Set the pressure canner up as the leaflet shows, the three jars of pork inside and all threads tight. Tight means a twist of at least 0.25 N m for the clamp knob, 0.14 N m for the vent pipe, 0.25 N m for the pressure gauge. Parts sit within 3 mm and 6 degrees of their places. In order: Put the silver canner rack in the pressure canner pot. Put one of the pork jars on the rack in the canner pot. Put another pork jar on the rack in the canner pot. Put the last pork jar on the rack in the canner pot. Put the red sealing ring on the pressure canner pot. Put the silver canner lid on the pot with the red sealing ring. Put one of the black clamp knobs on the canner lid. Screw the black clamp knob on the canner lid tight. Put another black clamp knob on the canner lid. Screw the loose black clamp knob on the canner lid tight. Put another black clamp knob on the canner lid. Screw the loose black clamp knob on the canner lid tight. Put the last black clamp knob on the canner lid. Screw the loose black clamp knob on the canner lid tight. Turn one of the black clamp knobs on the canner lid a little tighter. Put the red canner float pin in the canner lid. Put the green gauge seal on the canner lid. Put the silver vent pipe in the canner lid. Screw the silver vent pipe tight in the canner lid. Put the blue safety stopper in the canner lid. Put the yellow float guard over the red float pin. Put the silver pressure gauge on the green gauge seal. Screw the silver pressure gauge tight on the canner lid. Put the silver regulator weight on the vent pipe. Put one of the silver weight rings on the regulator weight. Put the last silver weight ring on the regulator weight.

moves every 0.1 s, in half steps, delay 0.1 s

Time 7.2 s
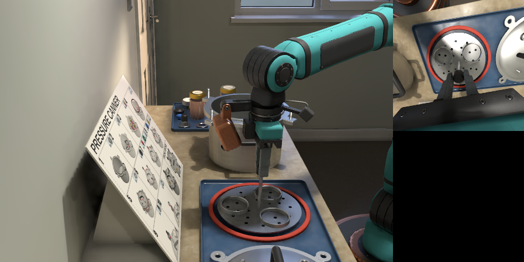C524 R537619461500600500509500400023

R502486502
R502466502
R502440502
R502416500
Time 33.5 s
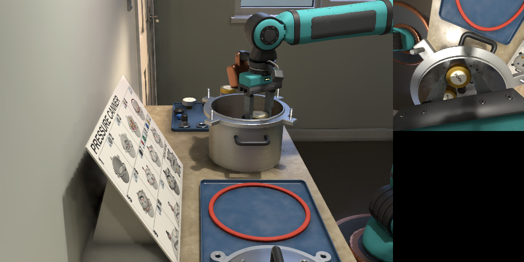C524 R543614522500600500416500446054

hold
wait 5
R501496503
hold
hold
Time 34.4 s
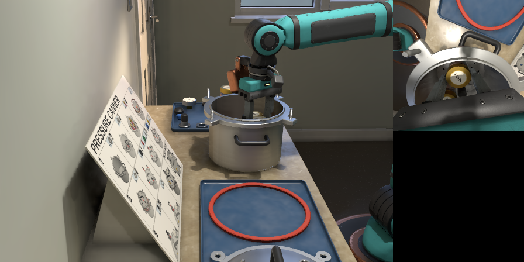C524 R543615522500600500416500446054

hold
hold
R503508502
R506518502
R506524502
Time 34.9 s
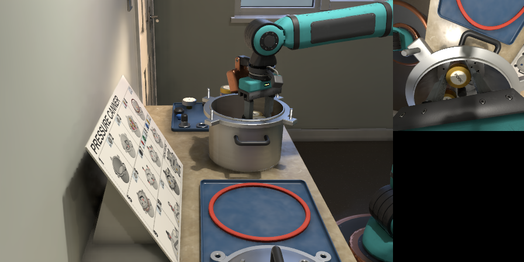C524 R543616522500600500416500446054

R506524502
R504518500
R502516501
hold
